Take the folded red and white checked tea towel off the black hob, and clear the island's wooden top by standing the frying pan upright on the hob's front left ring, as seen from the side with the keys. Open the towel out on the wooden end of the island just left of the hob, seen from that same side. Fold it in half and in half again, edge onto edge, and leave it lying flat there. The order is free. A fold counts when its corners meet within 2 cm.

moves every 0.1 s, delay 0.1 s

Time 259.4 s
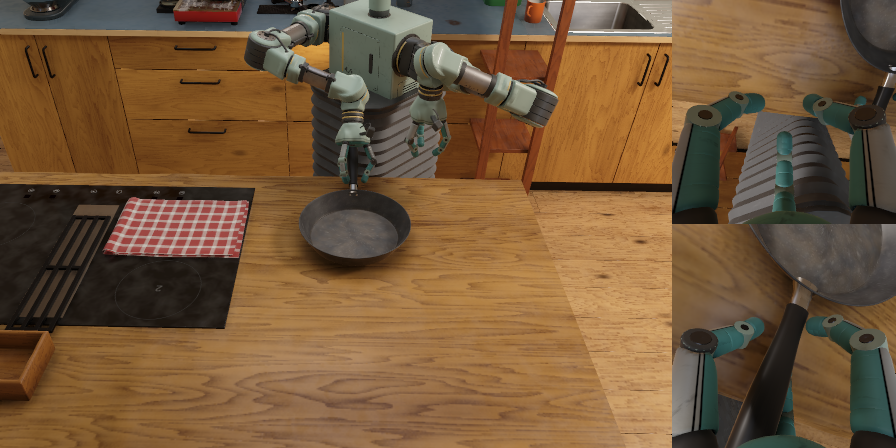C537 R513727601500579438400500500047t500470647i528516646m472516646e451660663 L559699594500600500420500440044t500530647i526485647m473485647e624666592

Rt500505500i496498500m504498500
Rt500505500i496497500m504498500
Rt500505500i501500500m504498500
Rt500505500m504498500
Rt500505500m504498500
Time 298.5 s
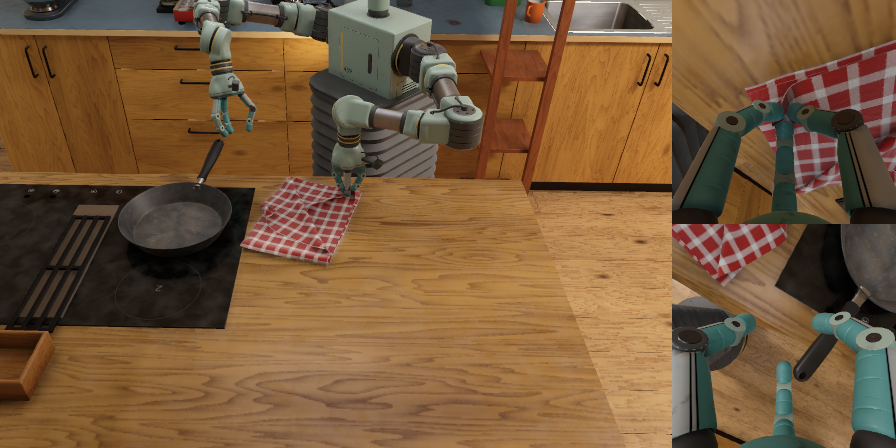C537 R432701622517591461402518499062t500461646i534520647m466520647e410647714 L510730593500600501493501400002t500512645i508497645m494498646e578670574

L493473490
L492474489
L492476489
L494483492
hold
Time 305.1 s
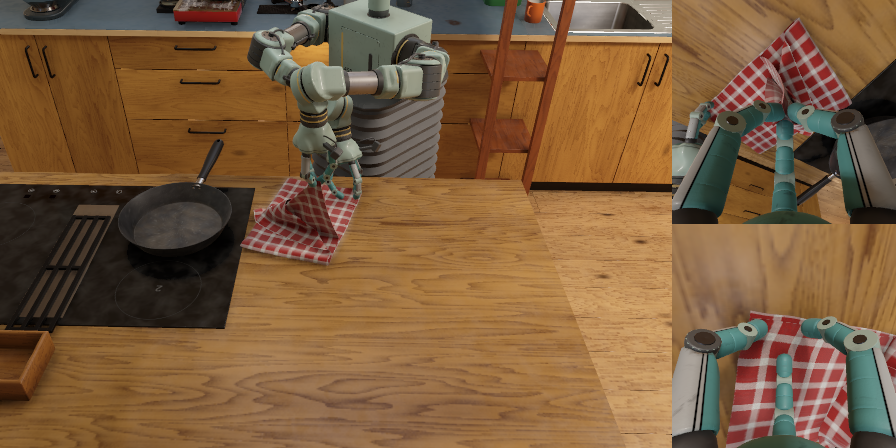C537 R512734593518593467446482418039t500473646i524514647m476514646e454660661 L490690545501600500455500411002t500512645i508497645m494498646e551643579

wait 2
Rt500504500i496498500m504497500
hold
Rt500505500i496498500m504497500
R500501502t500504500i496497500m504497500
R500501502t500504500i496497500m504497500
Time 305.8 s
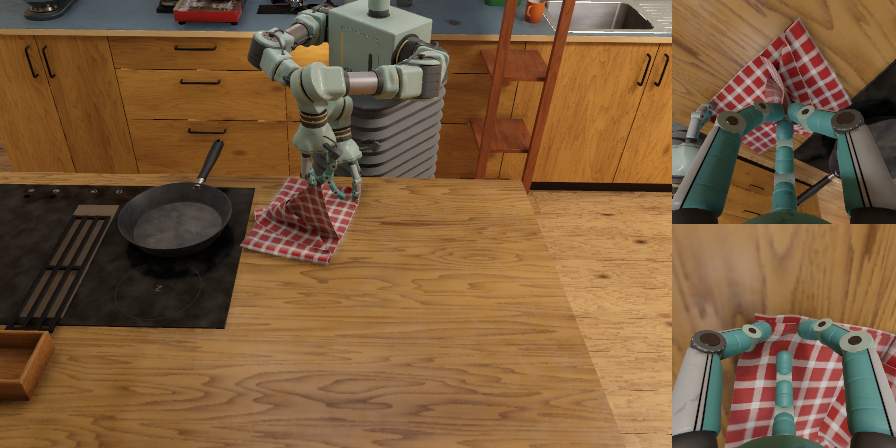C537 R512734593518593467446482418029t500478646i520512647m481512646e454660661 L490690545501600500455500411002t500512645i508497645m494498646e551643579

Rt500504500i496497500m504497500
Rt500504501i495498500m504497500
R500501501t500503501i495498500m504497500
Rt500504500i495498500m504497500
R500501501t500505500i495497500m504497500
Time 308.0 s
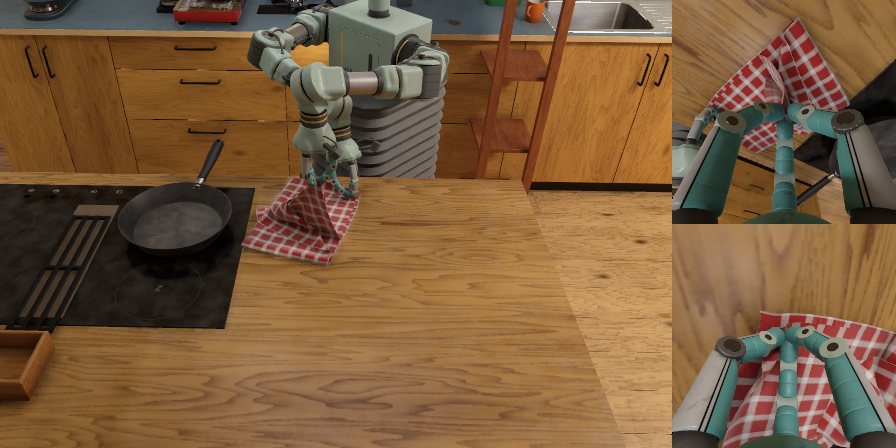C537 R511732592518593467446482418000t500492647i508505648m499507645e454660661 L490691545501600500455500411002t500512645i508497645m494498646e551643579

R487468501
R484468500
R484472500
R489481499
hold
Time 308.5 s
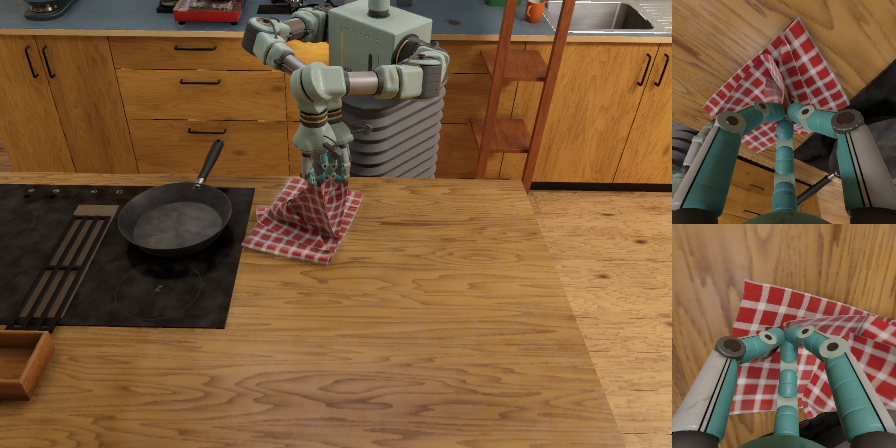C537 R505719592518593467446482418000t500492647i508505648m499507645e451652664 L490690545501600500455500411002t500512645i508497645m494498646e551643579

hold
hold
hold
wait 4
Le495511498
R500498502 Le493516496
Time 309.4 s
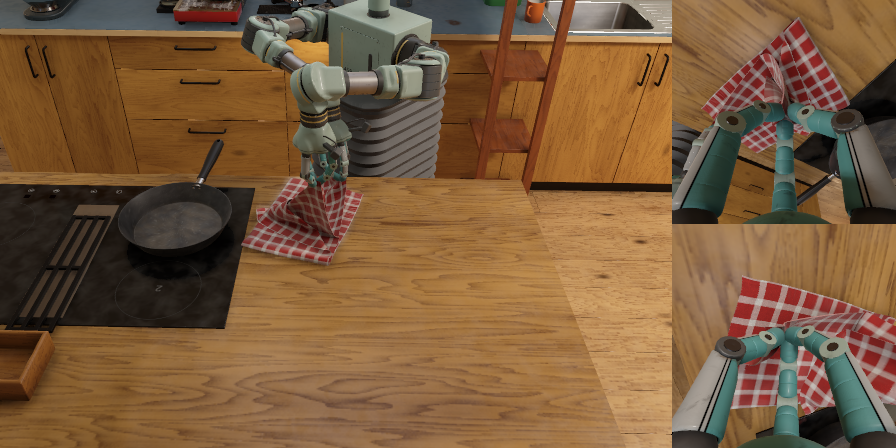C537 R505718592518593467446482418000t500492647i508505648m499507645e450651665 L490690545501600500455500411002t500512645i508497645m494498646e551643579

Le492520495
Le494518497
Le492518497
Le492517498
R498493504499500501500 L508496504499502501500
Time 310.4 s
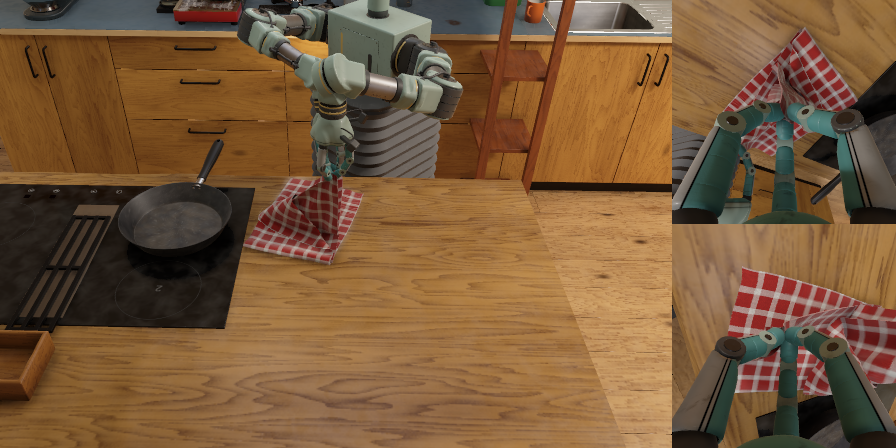C537 R502711594517592466446479418000t500492647i508505648m499507645e448645668 L502686547497600495448494415002t500512645i508497645m494498646e565651575

R487464512498501502500 L554480513495512504500
R486464511498501502500 L554481513495512504500
R487465512 L556482514494512504500
R486465512498500501500 L558483516494513503500
R487466514498500501500 L560484518494513503500
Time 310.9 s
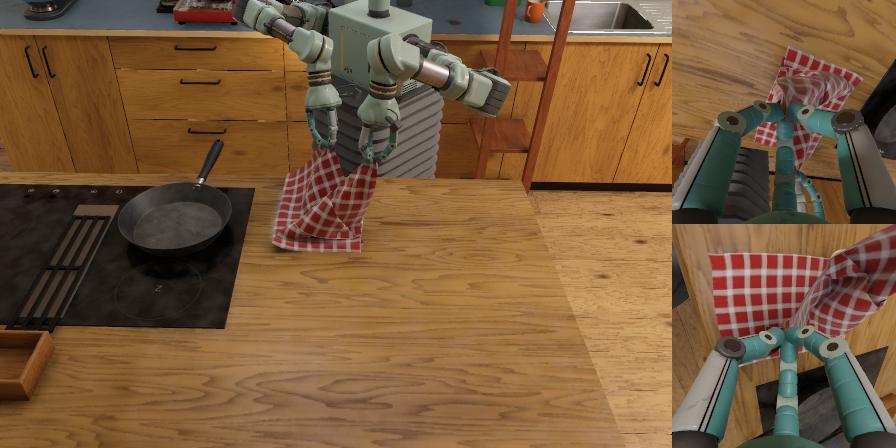C537 R496696598514592463446475419000t500492647i508505648m499507645e444634675 L525679552489599488434484427002t500512645i508497645m494498646e592651578

R485467514498501502500 L561485519494513503500
R485469515 L562486520494513503500
R485470515499501501500 L563488522493513502500
R486475514 L556491520494511501500
R490483510 L538493515496507501500
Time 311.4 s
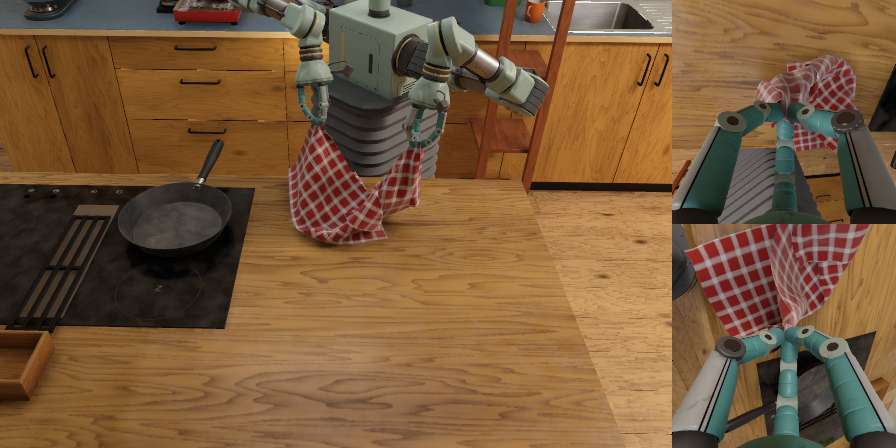C537 R490682603512591460446472420000t500492647i508505648m499507645e441626683 L552673559481596481422474443002t500512645i508498645m494498646e617657588

R494490506 L520495508498504500500
R497495503 L509497505499502500500
R497496502500501501500 L507498504499502499500
R498496503 L507498505
R499495504 L508497505499502500500
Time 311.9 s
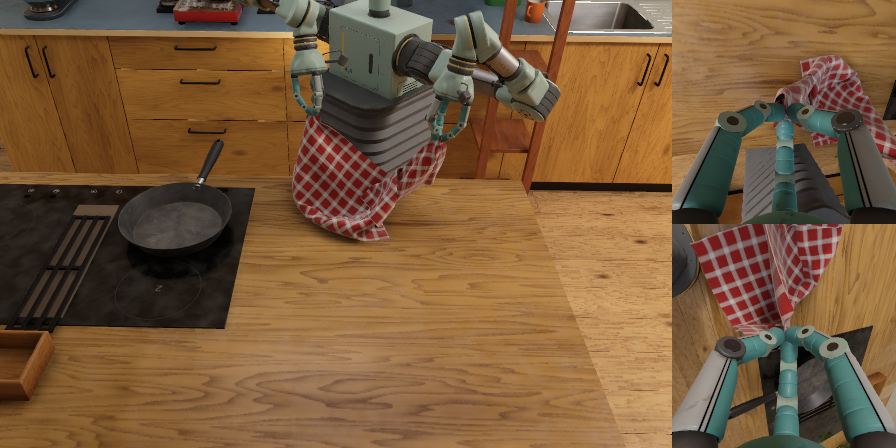C537 R487677606511591460446472421000t500492647i508505648m499507645e439624686 L563671563479595478418470450002t500512645i508498645m494498646e625662593

R499495505 L509496505
R498495504 L509496505499502501500
R498495503 L508496505
R498495503499500500500 L508497505499502500500
R498495503 L508497505
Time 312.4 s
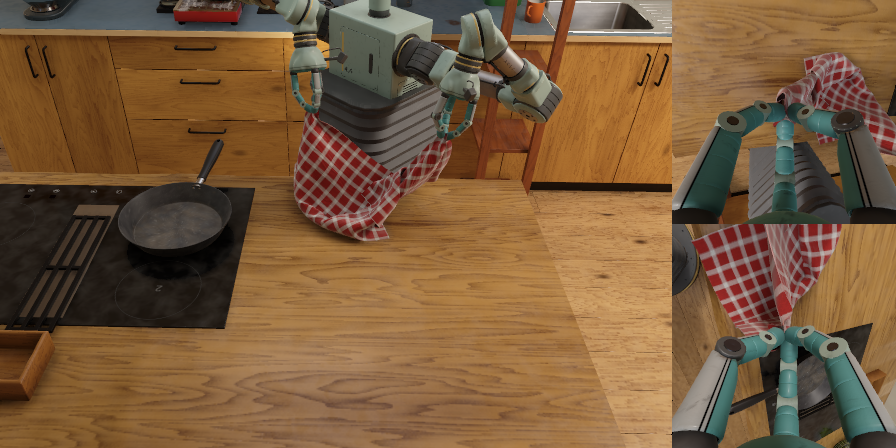C537 R486676606510591460446472421000t500492647i508505648m499507645e439623687 L566671564478595478417470453002t500512645i508498645m494498646e627664594

R498495504 L508497505499502500500
R498495504 L508498505499502501500
R498495504 L508498505i465518466
R498495504 L509497505499501500500
R497492505e499499502 L515494509498503500500
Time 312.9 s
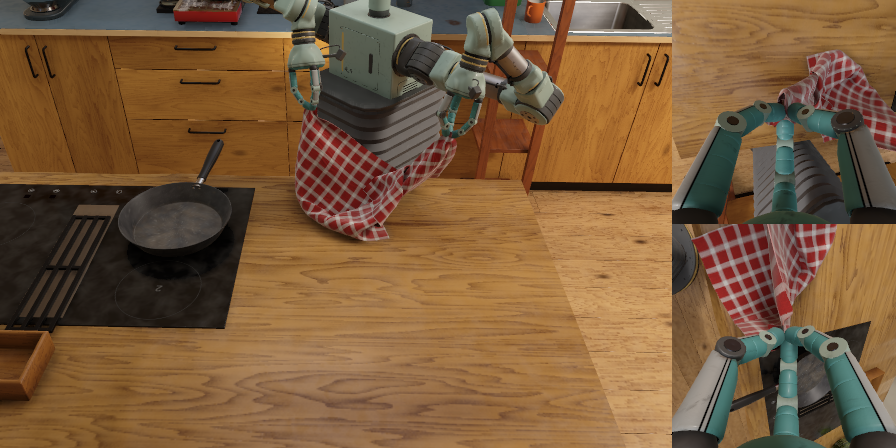C537 R485674607510591459446471421000t500492647i508505648m499507645e438622689 L569671566476594477416468455002t500512645i508498645m494498646e628666596

R494486508 L526491516496505500500
R491482511499501501500 L538489524494508501500e533500535
R489475513 L550480535492511501500e544495550
R489471515499501501500 L559474545490513502500e551489564
R489469517499501501500 L559472553489513501500e551487573
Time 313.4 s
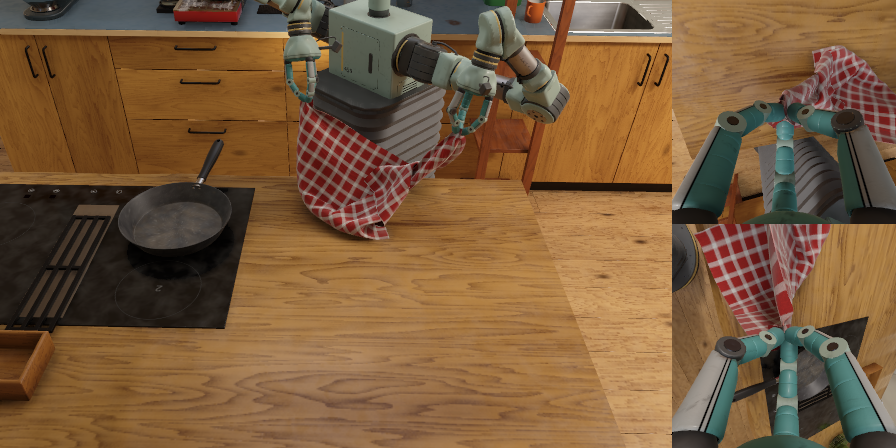C537 R482669610509591459445470422000t500492647i508505648m499507645e437619692 L578670570474593476414466461002t500512645i508498645m494498646e636667603

R489467517 L550471555490512502500e543486574
R489467516498502502500 L538473552492510501500e533485570
R489467514 L532472549493509502500e526483570
R491466515498502502500 L526468547494508501500e519476569
R493464516498501501500 L523465547495507501500e512475562
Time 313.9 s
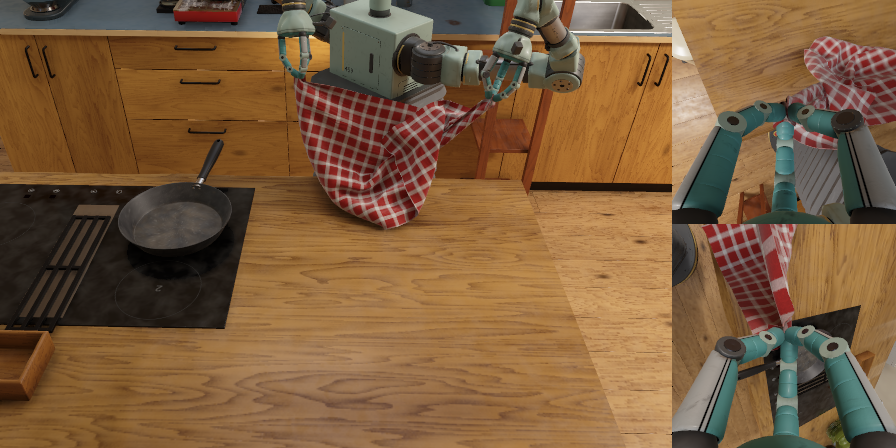C537 R478655616507590457444467423000t500492647i508505648m499507645e437613700 L599658592467589467410460482002t500513645i508498645m494498646e654661635

R495462518497502501500 L518460546496505501500e505471553
R495461518497502501500 L514457545497504501500e500470544
R495460518497502501500 L509455542498503501500
R496460517497502501500 L506453540e493466534
R496460517 L505453539499501501500e490465534
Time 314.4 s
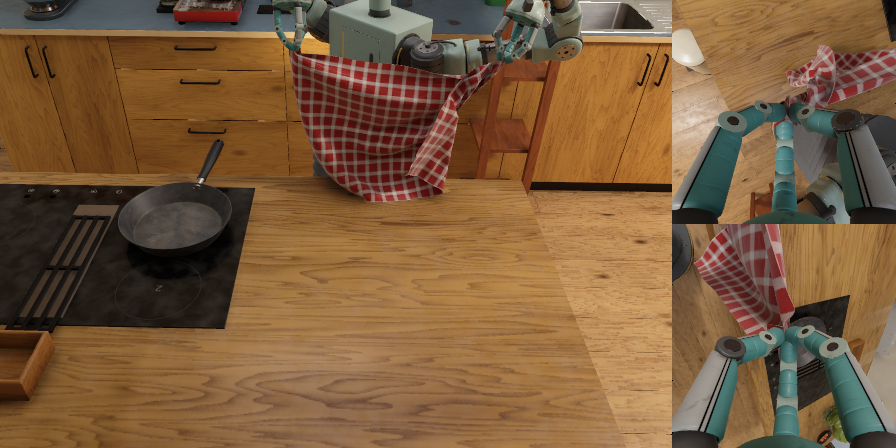C537 R475639623504588453443464426000t500492647i508505648m499507645e439606709 L607641611464586464410458492002t500513645i507498645m494498646e657648659

R497460517497502501500 L504453539499501501500e487465537
R498470514 L503465530
L502480517499501500500
R500495504
hold
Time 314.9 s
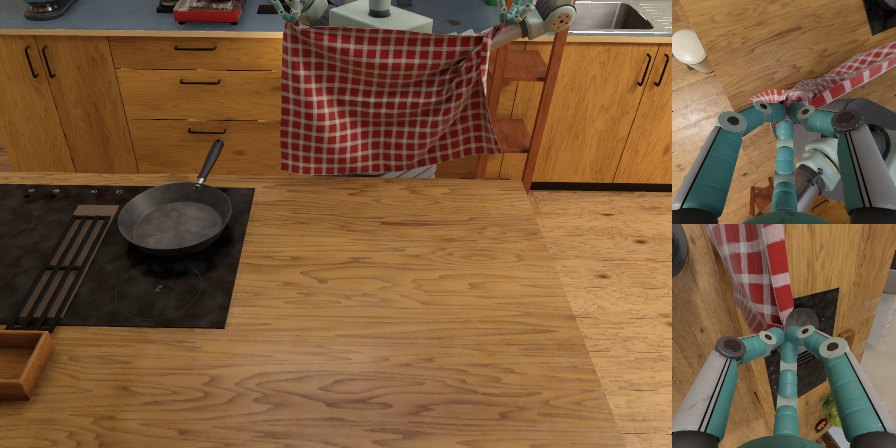C537 R474625629503587450442461429000t500492647i508505648m499507645e442600715 L608625625462585464410457493002t500513645i507498645m494498646e652635673

hold
L500499501
R500498503499500500500
L500498505
L500498505
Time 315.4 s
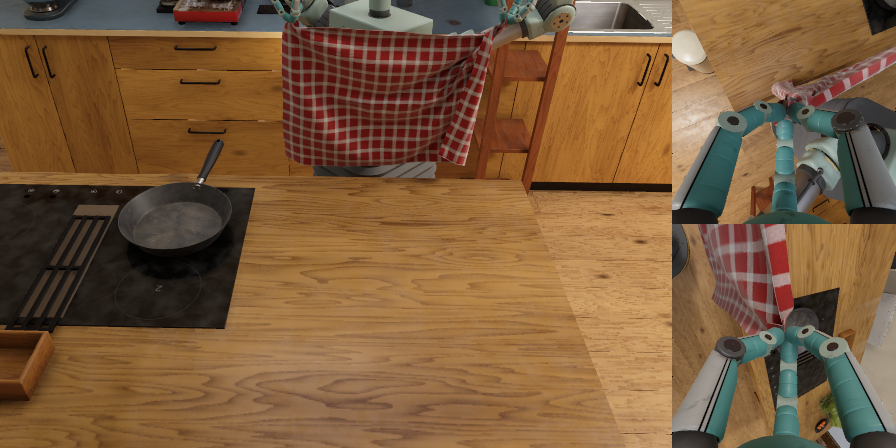C537 R474625628502587450442461429000t500492647i508505648m499507645e442600715 L608625624462585464410457494002t500513645i507498645m494498646e652635673

L500499504
hold
hold
hold
hold
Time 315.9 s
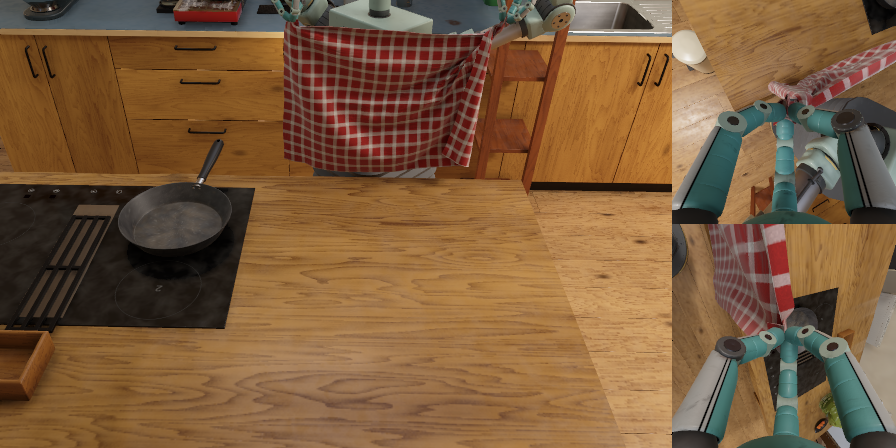C537 R474625628502586450442460429000t500492647i508505648m499507645e442600715 L608625625462585464410458494002t500513645i507498645m494498646e652635673

hold
hold
R500499502
hold
hold
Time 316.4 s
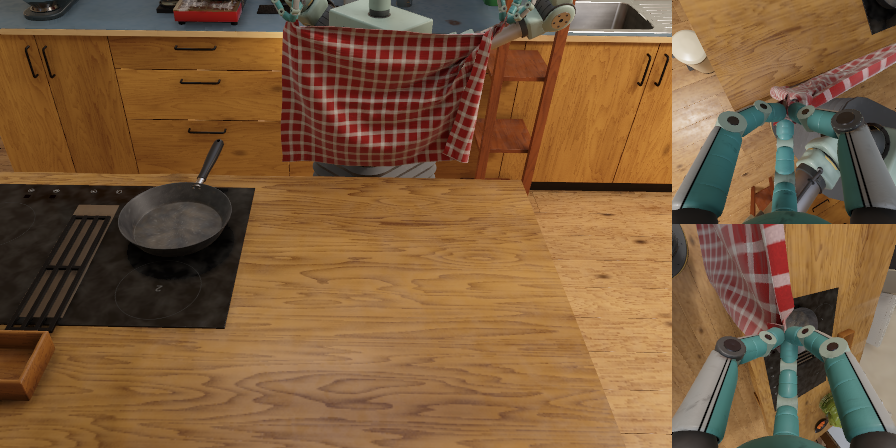C537 R474625628503586450442460429000t500492647i508505648m499507645e442600715 L608625625462585464410458494002t500513645i507498645m494498646e652635673

hold
hold
hold
hold
hold
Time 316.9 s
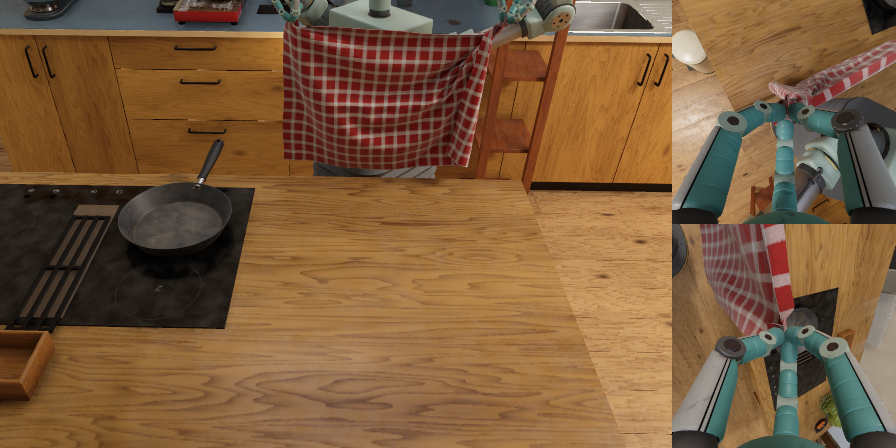C537 R474625628503586450442460429000t500492647i508505648m499507645e442600715 L608625625462585464410458494002t500513645i507498645m494498646e652635673

hold
hold
hold
hold
hold
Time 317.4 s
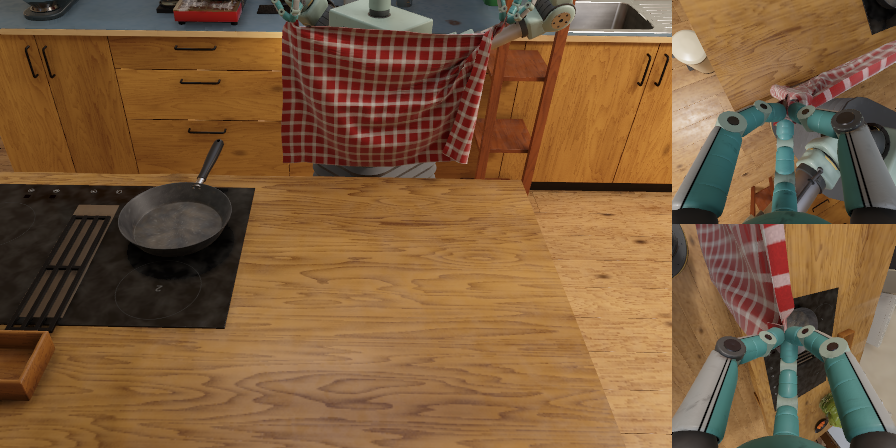C537 R474625628503586450442460429000t500492647i508505648m499507645e442600715 L608625625462585464410458494002t500513645i507498645m494498646e652635673

hold
hold
hold
hold
hold
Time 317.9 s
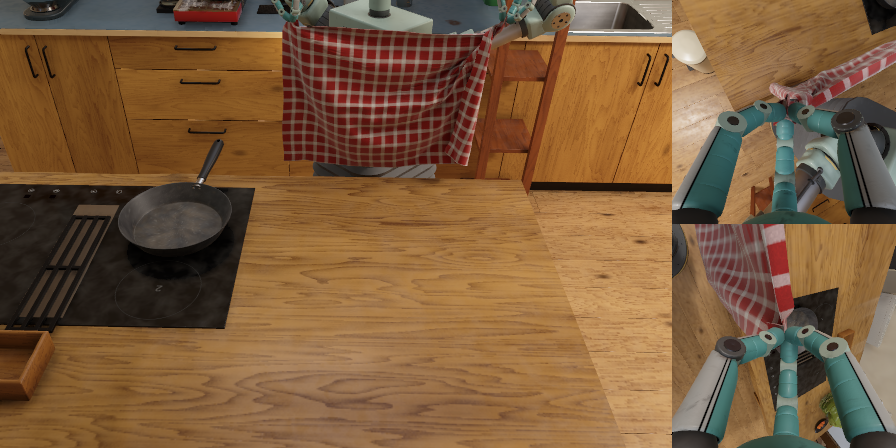C537 R474625628503586450442460429000t500492647i508505648m499507645e442600715 L608625625462585464410458494002t500513645i507498645m494498646e652635673

hold
hold
hold
hold
hold
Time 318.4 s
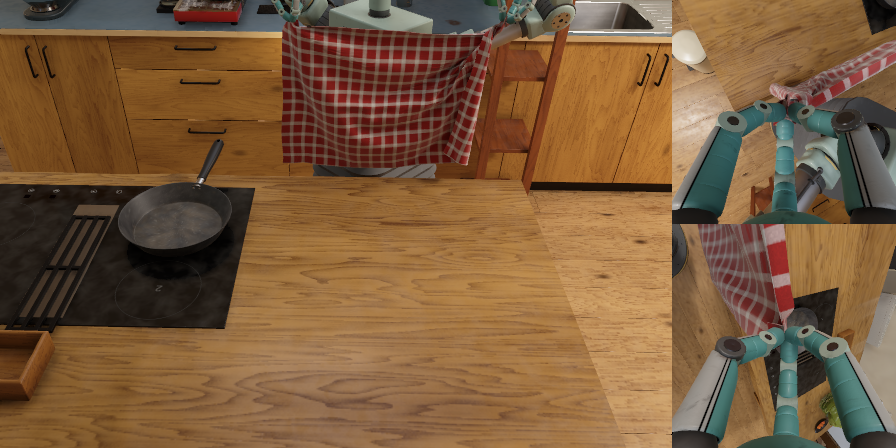C537 R474625628503586450442460429000t500492647i508505648m499507645e442600715 L608625625462585464410458494002t500513645i507498645m494498646e652635673

hold
hold
hold
hold
hold
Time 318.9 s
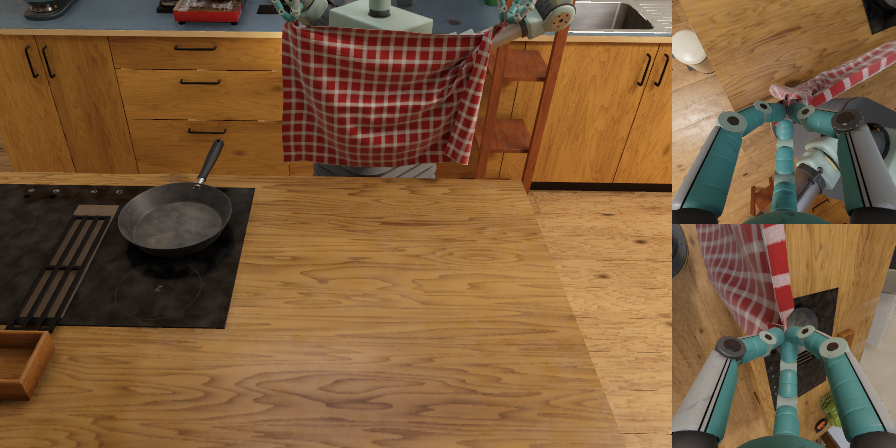C537 R474625628503586450442460429000t500492647i508505648m499507645e442600715 L608625625462585464410458494002t500513645i507498645m494498646e652635673

hold
hold
hold
hold
hold
hold
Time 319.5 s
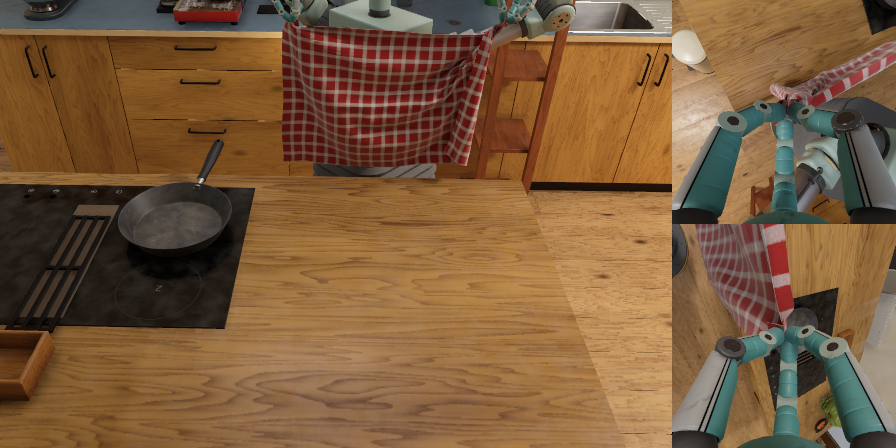C537 R474625628503586450442460429000t500492647i508505648m499507645e442600715 L608625625462585464410458494002t500513645i507498645m494498646e652635673

hold
hold
L500498502508480509500
L500498502517461517500
L500499502524445524500e503504488
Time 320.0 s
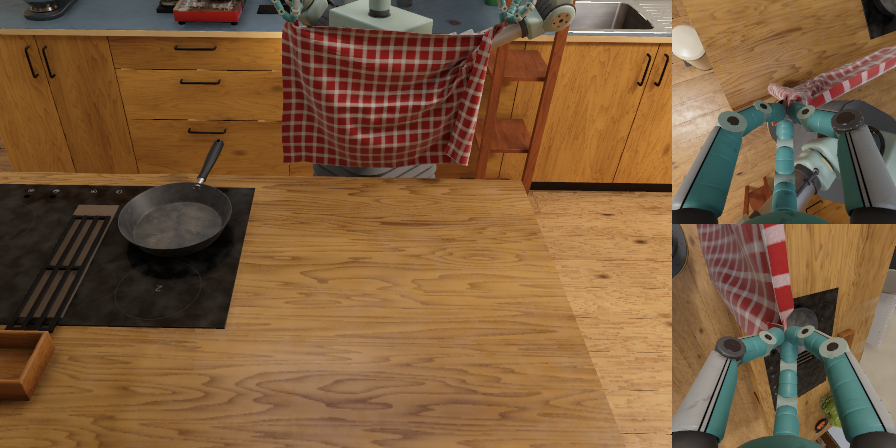C537 R474625628503586450442460429000t500492647i508505648m499507645e442600715 L608625625462585463413454482002t500513645i507498645m494498646e652635673

L500499502526442525500
L500499502526441525500
L500499502526441525500
L500498502526441525500
L500498502526441525500e500500497
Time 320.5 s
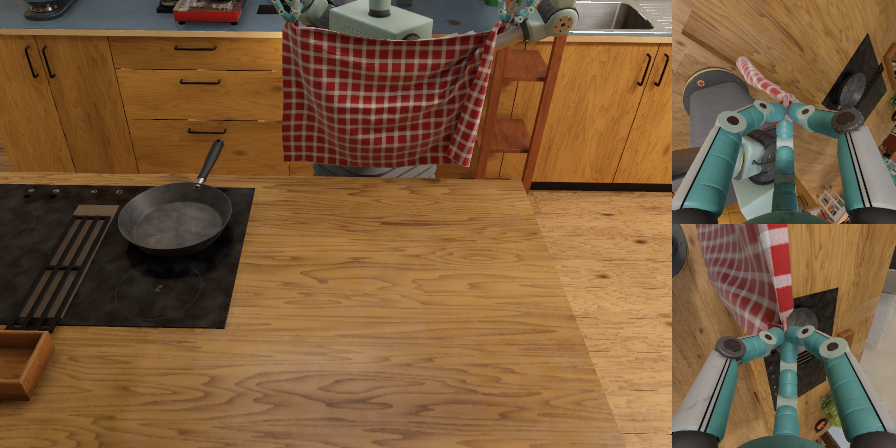C537 R474625628502586450442460429000t500492647i508505648m499507645e442600715 L608625625462585463481454413002t500512645i508498645m494498646e653637669

L500498502527441526500
L500499502527441525500e499498502
L500499502527441525500e500500502
L500499502526441525500
L500498502526440525500e500500500
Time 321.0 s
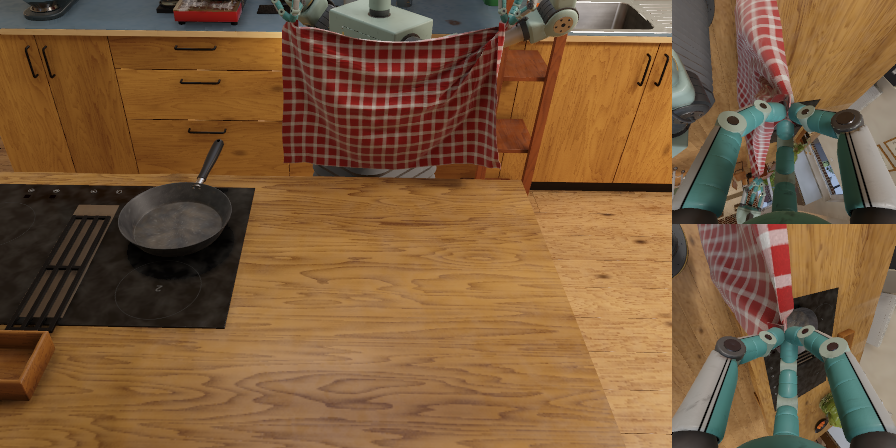C537 R474625628503586450442460429000t500492647i508505648m499507645e442600715 L608625625462585464569500427002t500512645i508498645m494498646e653637668

L500498502526440525500
L500499502526441525500e499498502
L500499502526441525500
L500499502526441526500t500473481e500500502
L500498502526441526500
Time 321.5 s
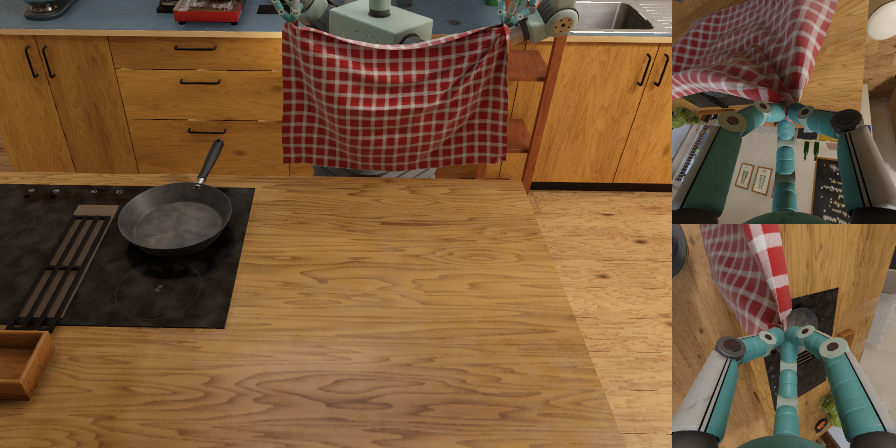C537 R474625628503586450442460429000t500492647i508505648m499507645e442600715 L608625625462585464588545513002t500512645i508498645m494499646e653637668

L500498502526441526500e500500501
L500499502525444524500
L500499502518460517500
L500499502
hold
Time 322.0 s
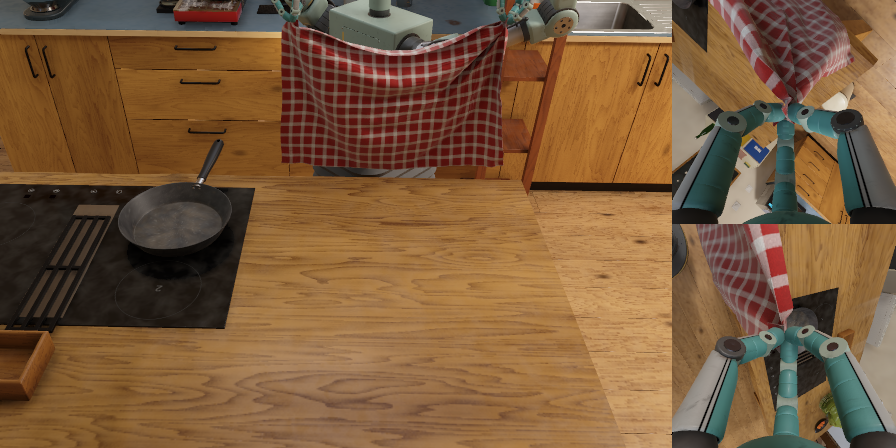C537 R474625628502586450442460429000t500492647i508505648m499507645e442600715 L608625625462585464532549581002t500512644i508498645m494499646e654637667

hold
L500498502500500500500
hold
hold
hold
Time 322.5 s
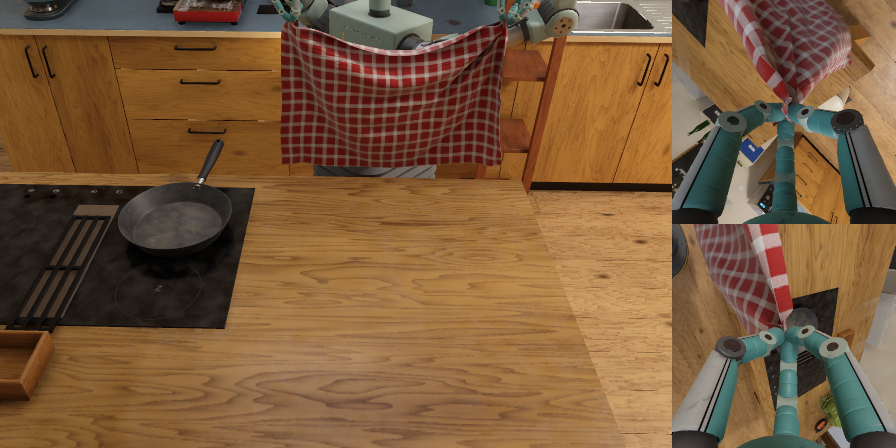C537 R474625628502586450442460429000t500492647i508505648m499507645e442600715 L608625625462585464530549582002t500512644i508498645m494499646e654637667

R498516498 L502517498501499500500
R497534495501501499500 L505535494502499499500
R496550492 L506549491502499499500e513541493
R496552491502501499500 L507551489502499498500
R496551491 L506551489502498498500
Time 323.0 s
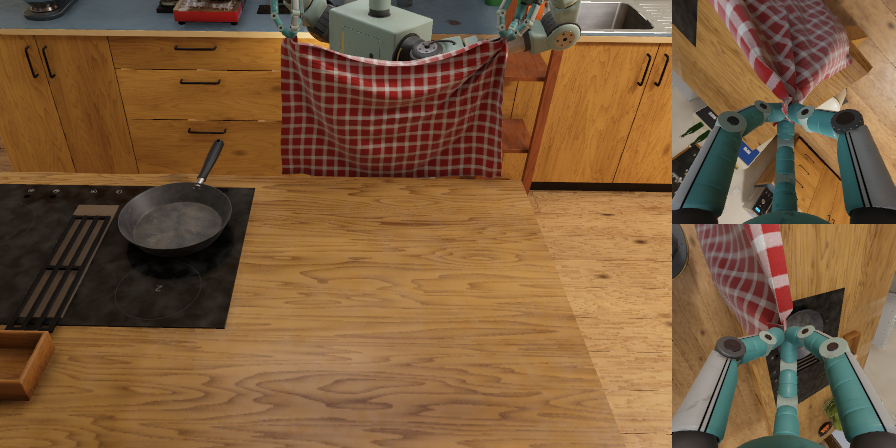C537 R473637626503587451441462429000t500492647i508505648m499507645e438604713 L610637622463586465530547583002t500512644i508498645m494499646e656645664

R496550491501501500500 L506550489502498498500
R497549489500501499500 L505549486502498498500
R497548486500502499500 L505547482503499497500
R497546481 L503545476503499496500
R497545477499502499500 L502543471503499496500
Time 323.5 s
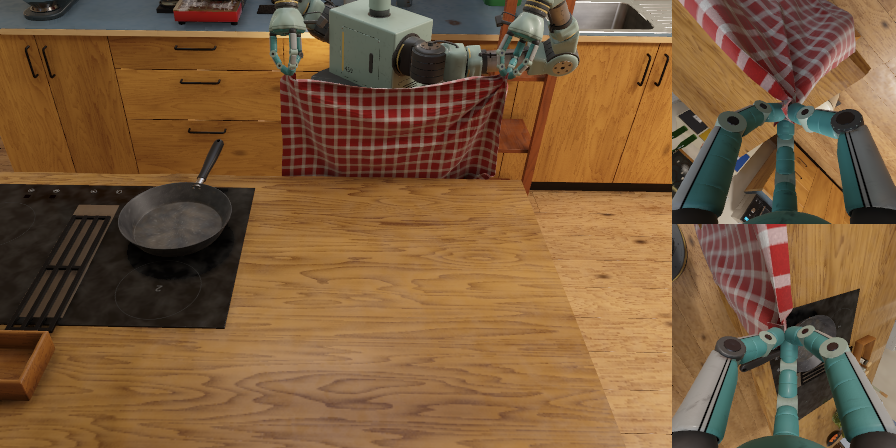C537 R471659620503588452439463430000t500492647i508505648m499507645e431614707 L612659615466588467530543585002t500512644i508498645m494499646e660663662

R498542473498501499500 L501542466503498495500
R498541471497501499500 L500540462504498495500
R498538468496501499500 L499538458504498494500
R498538466496502499500 L498537455504498493500
R498537464496502499500 L498537453504498493500e494510466
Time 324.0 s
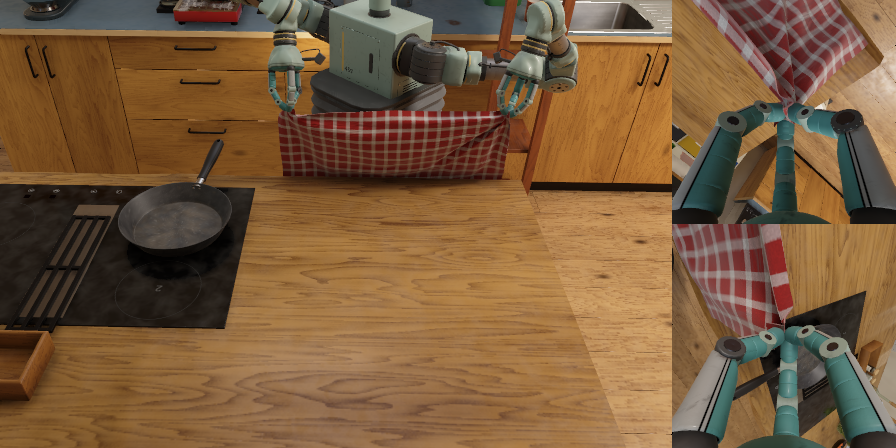C537 R470678607503586449437462432000t500492647i508505648m499507645e429625697 L612678599474592472531535588002t500512644i508498645m494499646e659673654

R499537464496502499500 L498537453504498493500e493507466
R499537464496502499500 L498536453503498494500e492507467
R499536465495502498500 L498535453503498493500e491503467
R499534467495502498500 L497533452502498494500
R499532468494502498500 L497532452502498494500
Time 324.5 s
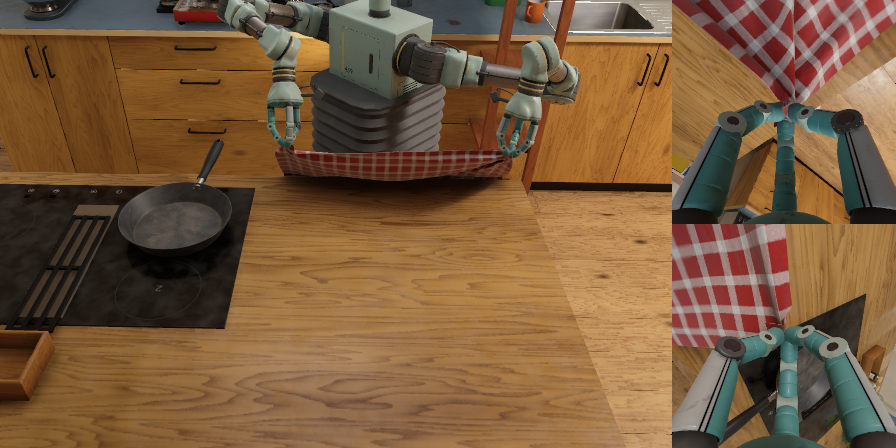C537 R470695590503583444434460436000t500492647i508505648m499507645e431638684 L612694578484596478532527591002t500512644i508498645m494499646e656676640

R500531469493501498500 L497530451501498494500
R501529469492501498500 L498529450501498494500
R501527471491501497500 L497527449500498494500
R501526472491501497500 L497526449500498494500
R501525473491501497500 L497525449499498494500
